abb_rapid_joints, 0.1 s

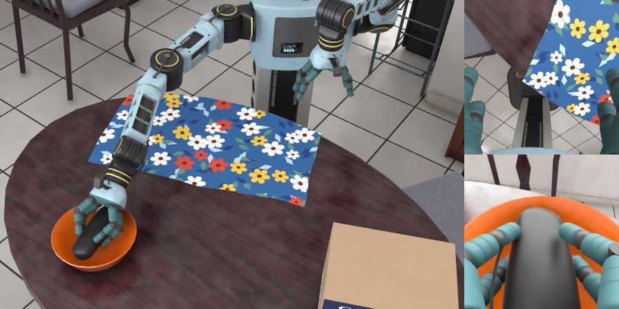R joints 87 50 -97 35 -118 26 -51, 718 -643 826, 75 -47 -47, -53 -85 0, 34, tips 19 -27 130, 19 23 130, -19 34 131, -19 -33 131. L joints 138 -10 -122 45 -31 100 -43, 473 -45 1020, 0 0 -100, 0 -100 0, 112, tips 19 66 131, 19 -66 131, -19 -66 131, -19 66 131. Torso joints 488. Camera 1665 -465 1981, -71 11 -69, 14 99 2
T_ROB_R: MoveAbsJ [87.2,50.3,-97.0,34.9,-117.8,25.8,-50.9], vmax, fine, tool0;
T_ROB_R: g_MoveTo 33.5;
T_ROB_R: Set_thumb [19.0,-26.7,130.0];
T_ROB_R: Set_index [18.6,23.0,129.6];
T_ROB_R: Set_middle [-18.6,34.2,131.2];
T_ROB_R: Set_ring [-18.6,-32.7,130.8];
T_ROB_L: MoveAbsJ [137.9,-10.2,-121.6,45.5,-30.8,100.4,-42.7], vmax, fine, tool0;
T_ROB_L: g_MoveTo 111.7;
T_ROB_L: Set_thumb [18.6,66.1,131.0];
T_ROB_L: Set_index [18.6,-66.1,131.1];
T_ROB_L: Set_middle [-18.6,-66.1,131.0];
T_ROB_L: Set_ring [-18.6,66.1,131.0];
Set_torso [487.9];

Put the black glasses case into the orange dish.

T_ROB_R: MoveAbsJ [86.0,50.1,-97.1,34.4,-118.3,24.8,-49.8], vmax, fine, tool0;
T_ROB_R: g_MoveTo 19.0;
T_ROB_R: Set_thumb [19.0,-20.7,129.0];
T_ROB_R: Set_index [18.6,16.0,127.6];
T_ROB_R: Set_middle [-18.6,16.2,127.2];
T_ROB_R: Set_ring [-18.6,-16.7,127.8];
T_ROB_L: MoveAbsJ [137.9,-10.2,-121.6,45.6,-30.8,100.4,-42.7], vmax, fine, tool0;
